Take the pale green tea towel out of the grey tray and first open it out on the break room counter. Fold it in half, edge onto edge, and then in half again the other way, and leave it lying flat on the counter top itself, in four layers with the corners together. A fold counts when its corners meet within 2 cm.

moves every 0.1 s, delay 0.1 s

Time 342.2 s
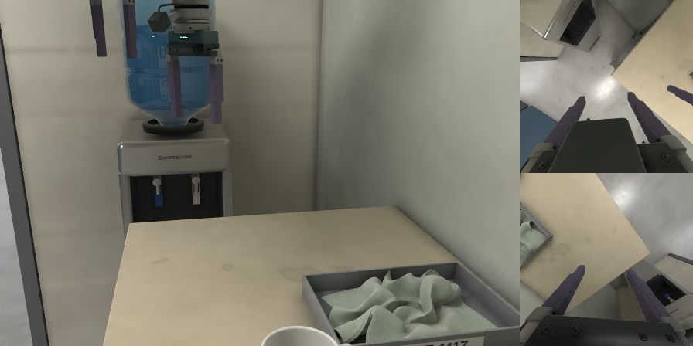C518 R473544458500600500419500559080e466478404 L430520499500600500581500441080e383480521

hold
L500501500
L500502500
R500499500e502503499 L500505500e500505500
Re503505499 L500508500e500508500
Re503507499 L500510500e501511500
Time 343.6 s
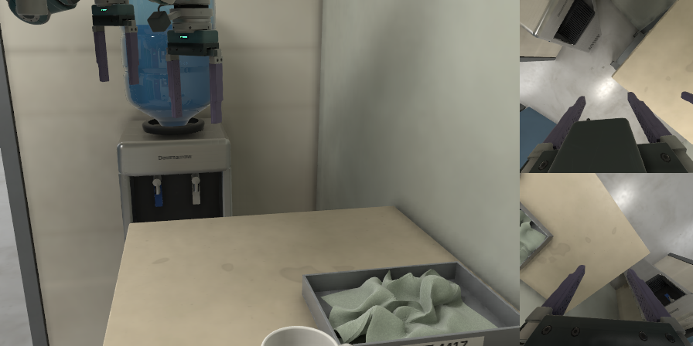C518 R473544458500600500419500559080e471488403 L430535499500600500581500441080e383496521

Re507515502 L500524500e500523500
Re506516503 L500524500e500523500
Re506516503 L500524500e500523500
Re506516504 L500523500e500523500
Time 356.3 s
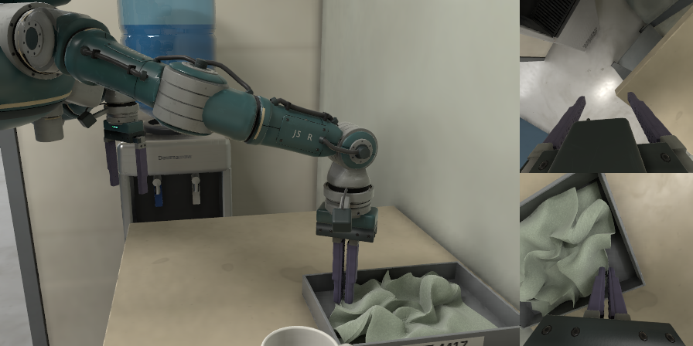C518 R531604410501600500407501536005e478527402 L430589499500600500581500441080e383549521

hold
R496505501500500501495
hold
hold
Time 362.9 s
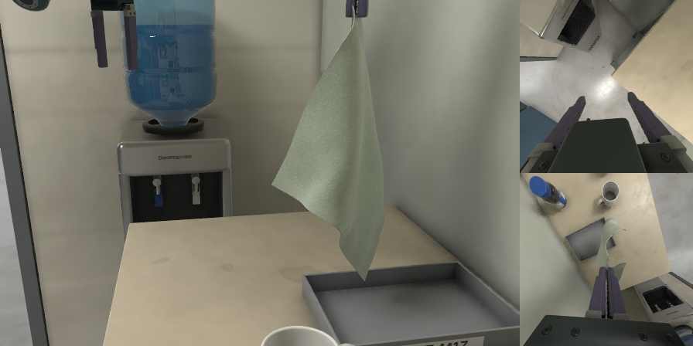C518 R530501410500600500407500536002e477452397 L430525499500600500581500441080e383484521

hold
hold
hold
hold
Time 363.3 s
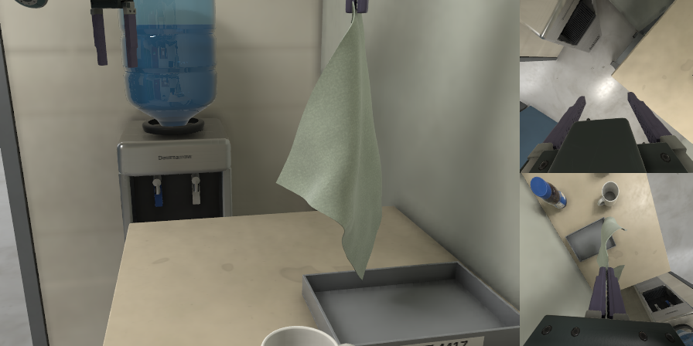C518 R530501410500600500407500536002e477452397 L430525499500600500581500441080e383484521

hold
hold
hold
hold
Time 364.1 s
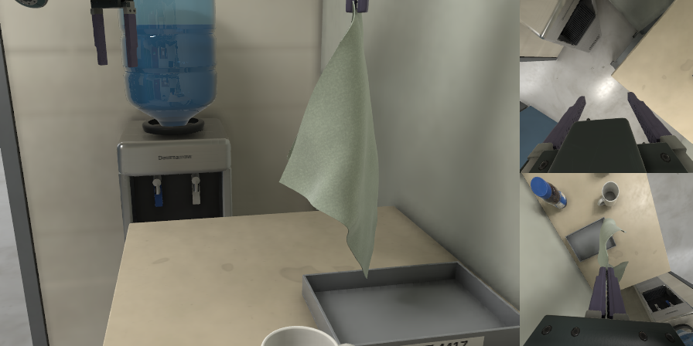C518 R530501410500600500407500536002e477452397 L430525499500600500581500441080e383484521

hold
hold
hold
hold
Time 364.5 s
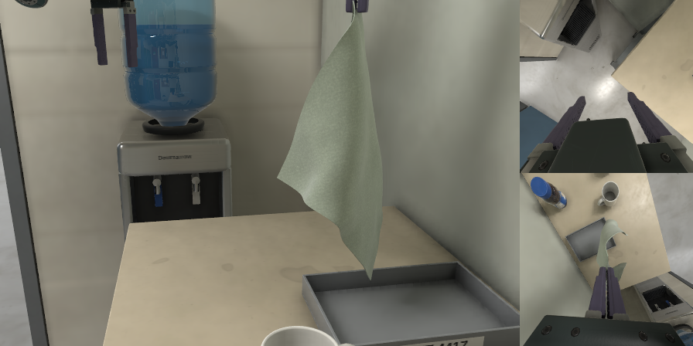C518 R530501410500600500407500536002e477452397 L430525499500600500581500441080e383484521

hold
hold
hold
hold
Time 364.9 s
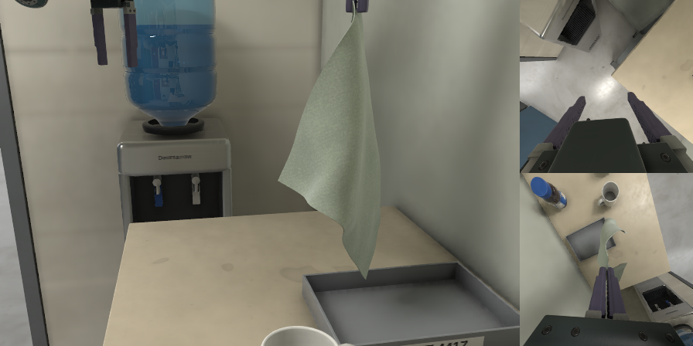C518 R530501410500600500407500536002e477452397 L430525499500600500581500441080e383484521

hold
hold
hold
hold
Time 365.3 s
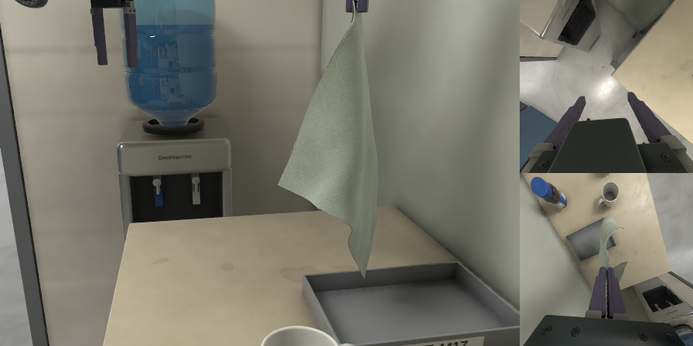C518 R530501410500600500407500536002e477452397 L430524499500600500581500441080e383484521

hold
hold
hold
hold
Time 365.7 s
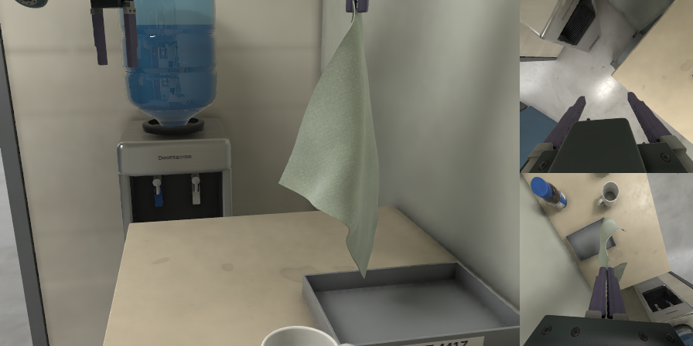C518 R530501410500600500407500536002e477452397 L430524499500600500581500441080e383484521

hold
hold
hold
hold
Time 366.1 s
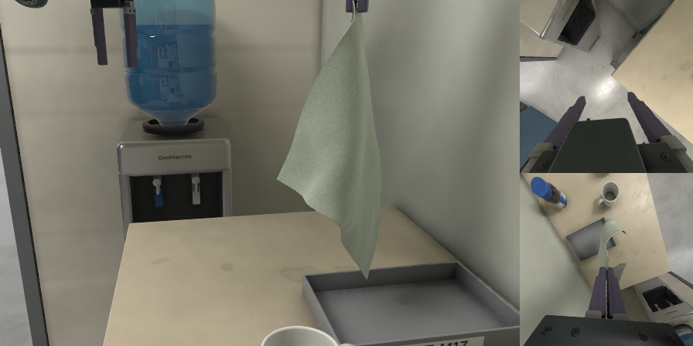C518 R530501410500600500407500536002e477452397 L430524499500600500581500441080e383484521

hold
hold
hold
Re501505502
hold
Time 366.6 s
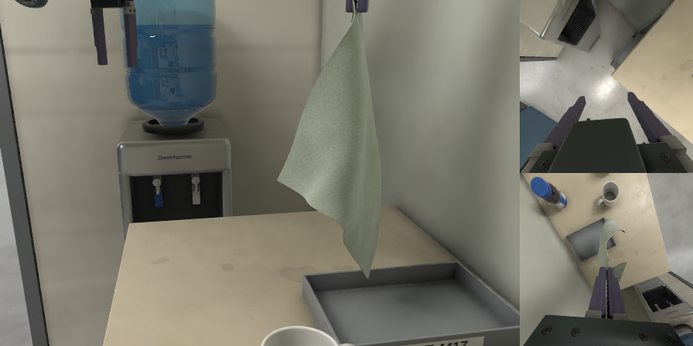C518 R530501410500600500407500536002e477452397 L430524499500600500581500441080e383484521

Re501509504
hold
Re502509505 L500500500
R497501502 L497500502
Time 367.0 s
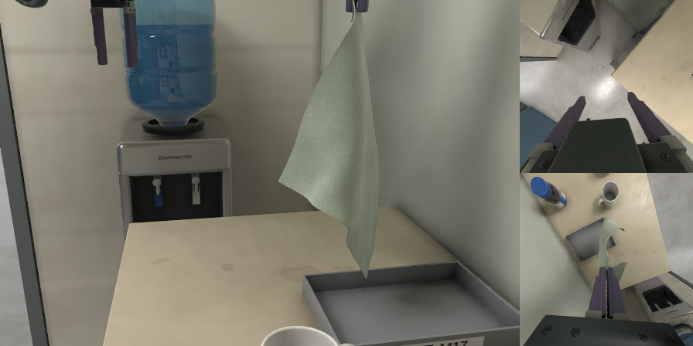C518 R530501410500600500407500536002e478455399 L430524499500600500581500441080e383484521

R492501509500502501500 L490500506e491498511
R487500515 L483501511e485495519
R484501519501503501500e495506495 L478501515e480494523
R482501521501503501500e494504493 L475501517e477493525
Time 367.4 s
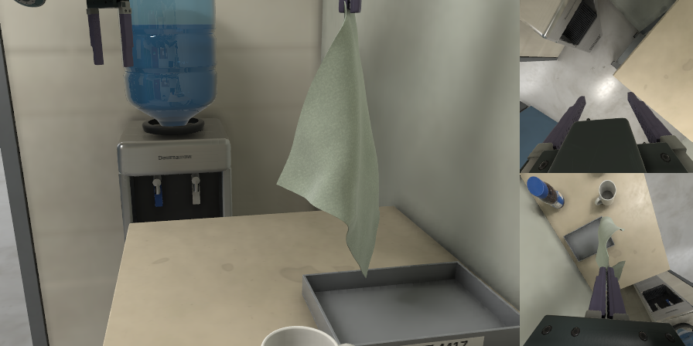C518 R527501415500600500407500537002e476459398 L425525502500600500581500441080e378483527

R480501522501503502500e495503494 L471501518e473490527
R478501524501503502500 L469502520e470486528
R477502526501503502500 L467502521e467482527
R476503527501503502500 L467502522e464479525
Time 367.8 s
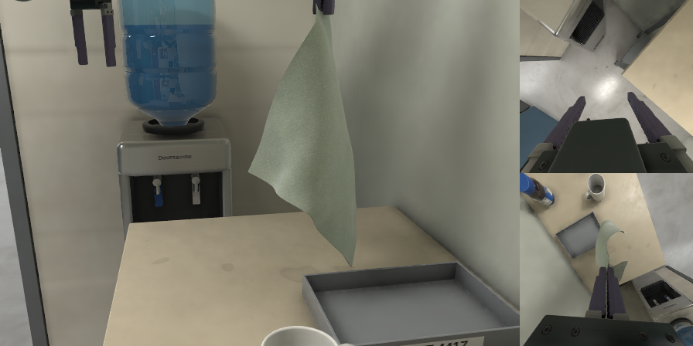C518 R519502424499600501409499542002e474461397 L414525509501600500581500441080e365478539

R474502527502504502500 L467501522e463479521
R472502527502504502500 L466501522e461483515
R470503527501504502500 L466501521
R468503527501504502500 L467501521
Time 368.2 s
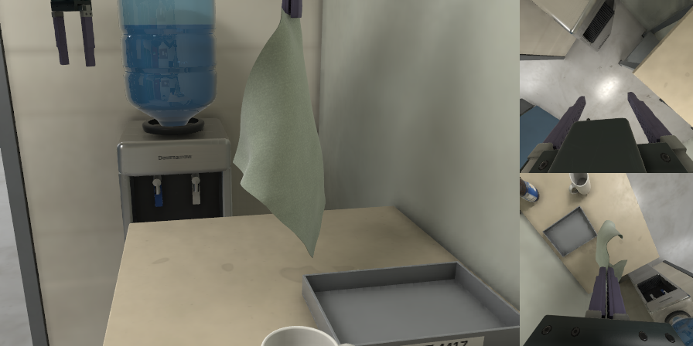C518 R508503434497600502411497546002e474464397 L400526518500600500581500441080e349471545

R466504525502504503500 L468502520
R465504525502503504500 L470501519
R463504526502503504500 L472501518
R464503527502503503500 L475501516
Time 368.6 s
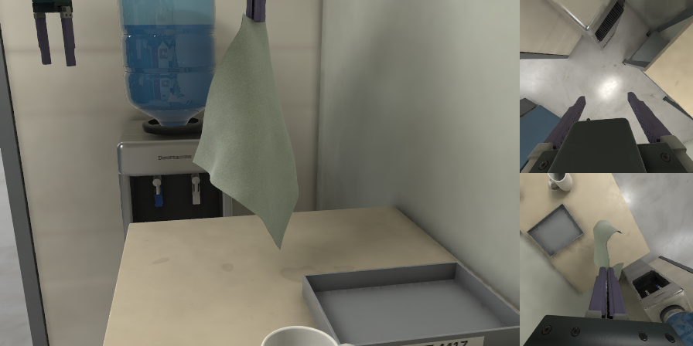C518 R495504445494600504414493550002e473466398 L388526526500600500581500441080e334467545

R463504527502503504500 L479502514
R464504527502503504500 L485501510
R464505527503504504500 L492500505
R465504526503503504500
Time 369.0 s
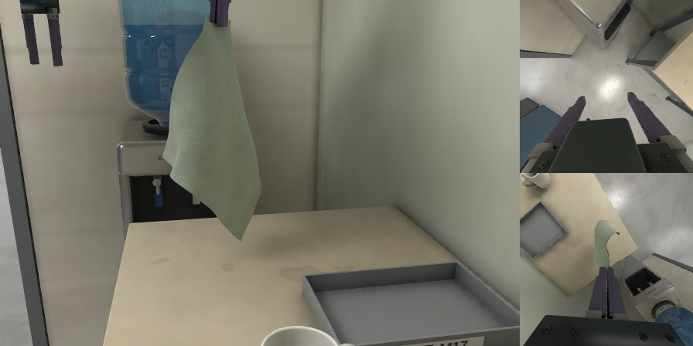C518 R480506455491599506416489554002e476463400 L380527531500600500581500441080e326463544

R467504524502503504500
R469503523502503503500e511496517
R468504523502504503500e507518524
R466505526503503504500e504532531
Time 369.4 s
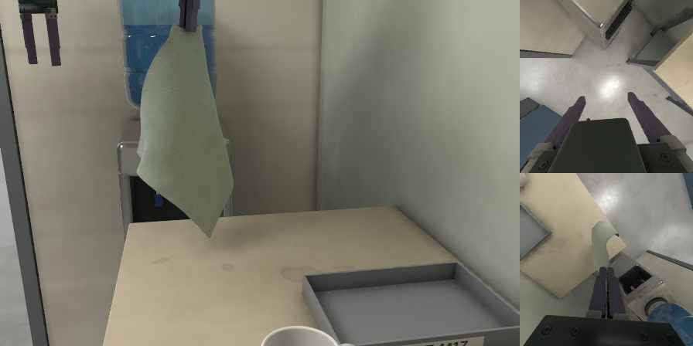C518 R467508465487599508419485557002e481462407 L380527531500600500581500441080e326464544

R467505525502503503500e503526532
R468505523502503503500e503518532
R469504522502503503500e503511530
R470505521501503503500e502509530 L500501500
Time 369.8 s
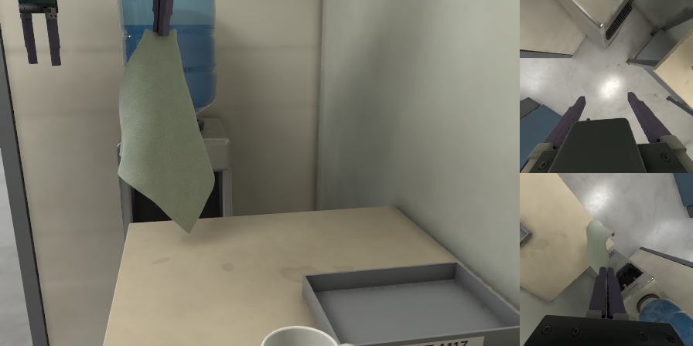C518 R454510474484598511422480560002e482471420 L380527531500600500581500441080e326464544

R472504520501502503500e500508529
R474504519502502503500e499507527
R475505517502502502500e497509525
R477505516501502502500
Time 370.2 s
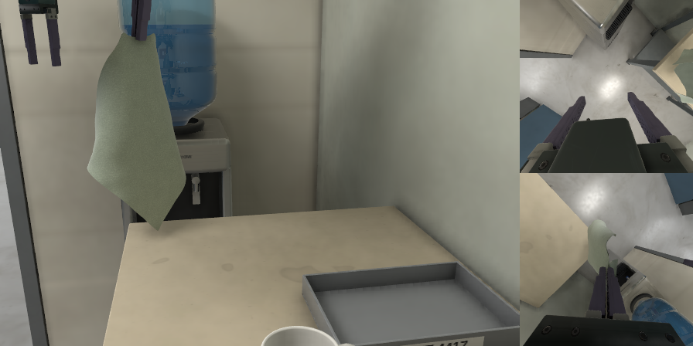C518 R443512482481597513425477562002e482474432 L380527531500600500581500441080e326464544

R479504514501502502500
R483503512501502502500e494506516
R490502507e498502509
R496501503e500499503
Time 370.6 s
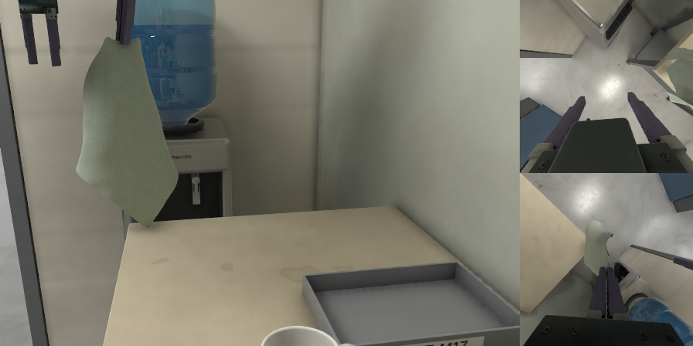C518 R435513487479597515427475564002e479477439 L380527531500600500581500441080e326464544

R499500500
hold
hold
hold
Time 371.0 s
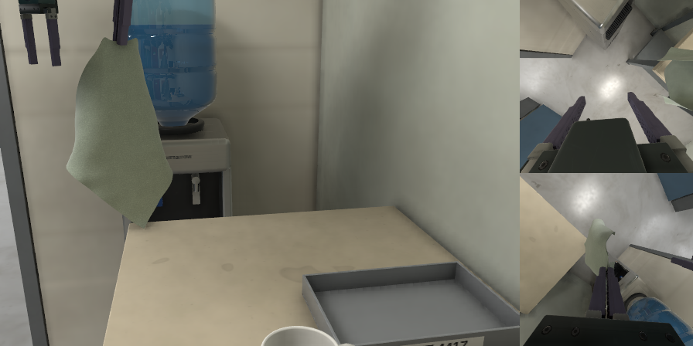C518 R434513488479597515427474564002e480477439 L380527531500600500581500441080e326464544

hold
hold
hold
hold
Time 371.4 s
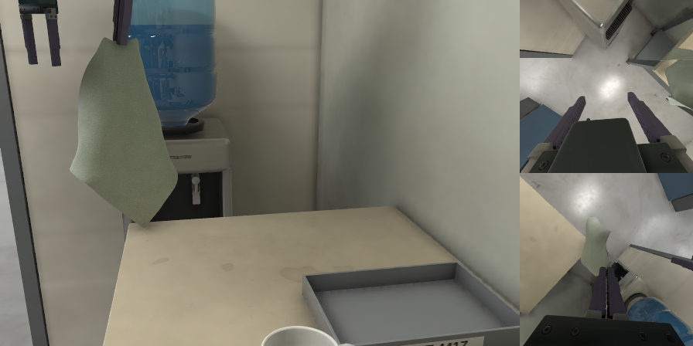C518 R434513488479597515427474564002e480477439 L380527531500600500581500441080e326464544

hold
hold
hold
hold
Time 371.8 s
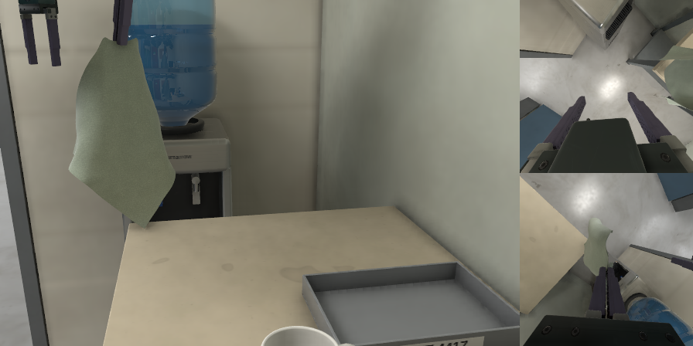C518 R434513488479597515427474564002e480477439 L380527531500600500581500441080e326464544

hold
hold
hold
hold
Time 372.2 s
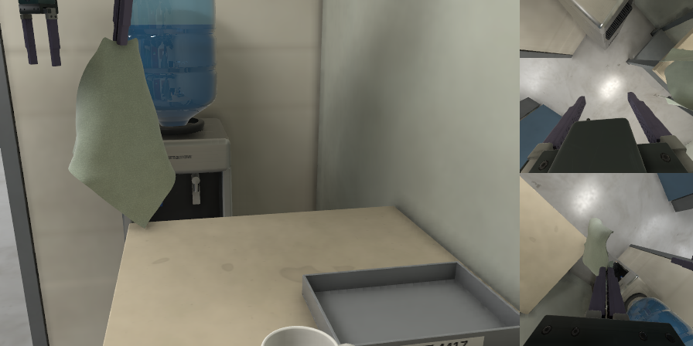C518 R434513488479597515427474564002e480477439 L380527531500600500581500441080e326464544

hold
hold
hold
hold
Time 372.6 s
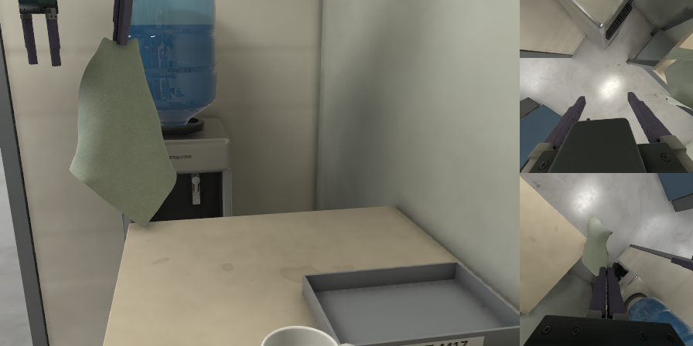C518 R434513488479597515427474564002e480477439 L380527531500600500581500441080e326464544

hold
hold
hold
hold
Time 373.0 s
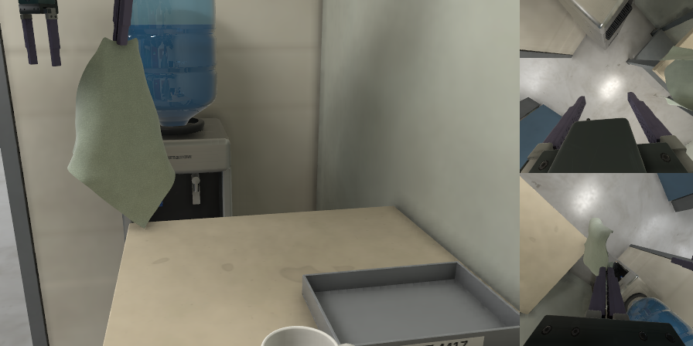C518 R434513488479597515427474564002e480477439 L380527531500600500581500441080e326464544

hold
hold
hold
hold
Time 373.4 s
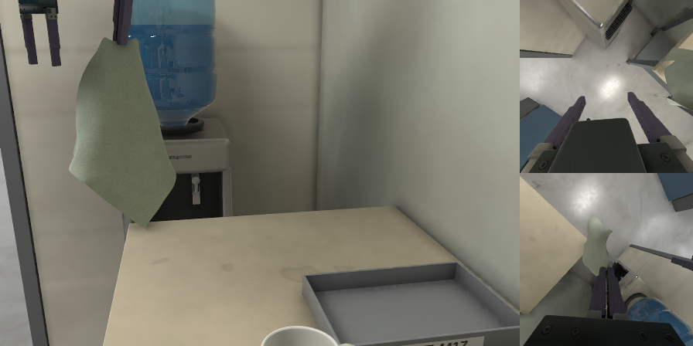C518 R434513488479597515427474564002e480477439 L380527531500600500581500441080e326464544

hold
hold
hold
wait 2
R506500496
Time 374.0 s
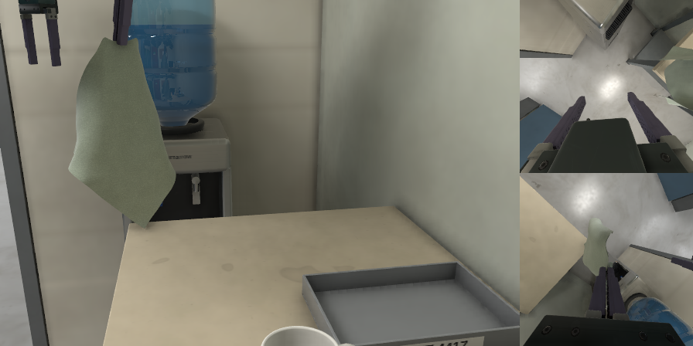C518 R434513488479597515427474564002e480477439 L380527531500600500581500441080e326464544

R513501492
R518502489500499500500
R520502489
R521503488500499500500
